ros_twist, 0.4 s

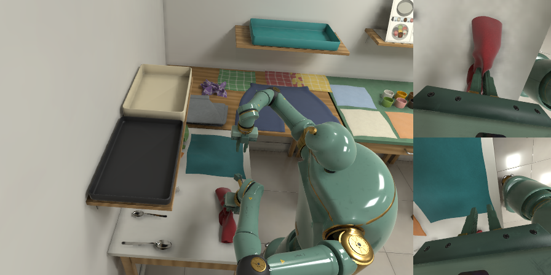R 415 -278 118, 0 0 -100, -100 0 0, 22. L 460 -7 43, 24 -27 -93, -97 -7 -23, 6. Base. Camera 578 648 1028, 0 -74 -68, -100 -5 5

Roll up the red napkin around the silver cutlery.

right_twist: {linear: {x: 0.000, y: 0.000, z: 0.000}, angular: {x: 0.00, y: 0.00, z: 0.00}}
right_gripper: {position: 0.022}
left_twist: {linear: {x: -0.035, y: -0.004, z: -0.034}, angular: {x: 0.21, y: -0.19, z: 0.03}}
left_gripper: {position: 0.006}
cmd_vel: {linear: {x: 0.000, y: 0.000}, angular: {z: 0.000}}
